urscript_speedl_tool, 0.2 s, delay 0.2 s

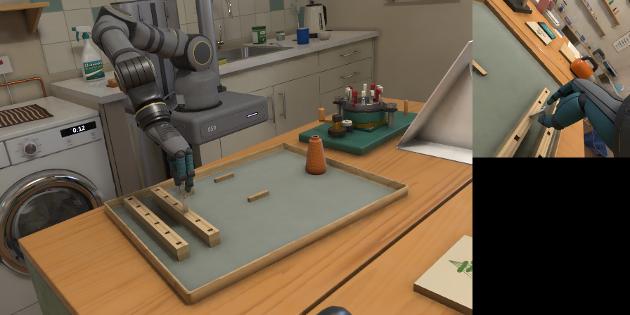R -128 315 707, 0 100 0, 56 0 -83, 13, tips 13 21 104, 13 58 105, 6 37 62. Base. Camera 1264, -3 36 93, 100 9 0

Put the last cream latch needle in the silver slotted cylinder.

speedl(in_tool([0.001, 0.000, 0.003, 0.00, 0.00, 0.00]), a=5)
rq_move(212)
set_thumb([0.000, 0.000, 0.000])
set_index([0.000, 0.000, 0.000])
set_middle([0.000, 0.000, 0.000])
set_base([0.000, 0.000, 0.00])
